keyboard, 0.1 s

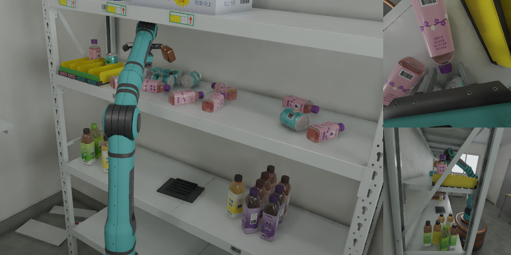R -222 490 1713, -16 98 13, -50 -20 84, 52. Base. Camera 1043, 2 40 92, 100 -5 0

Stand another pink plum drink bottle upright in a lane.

> a1 f5
